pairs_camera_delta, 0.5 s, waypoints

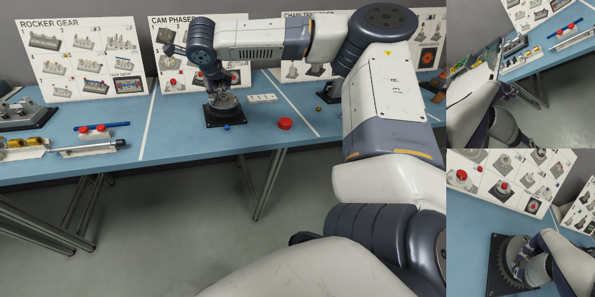R -31 -170 586, -1 70 71, 30 -68 67, 2, tips 15 35 124, 16 58 125, 7 45 63, -10 42 57, -22 42 51. L -522 140 170, 0 70 72, 51 62 -60, 96, tips 15 12 123, 21 -106 124, 4 -106 125, -13 -107 122, -28 -104 102. Base. Head -31 46. Camera 384, 0 -70 -72

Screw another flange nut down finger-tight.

R: position x=+0 y=+1 z=+0 rotation rx=-0.6 ry=+44.4 rz=+45.1 grip=-1 thumb thumb_x=+3 thumb_y=+10 thumb_z=-3 index index_x=+2 index_y=-11 index_z=-4 middle middle_x=+0 middle_y=+0 middle_z=+0 ring ring_x=+0 ring_y=+0 ring_z=+0 little little_x=+1 little_y=-1 little_z=+0 | L: position x=+0 y=+0 z=+0
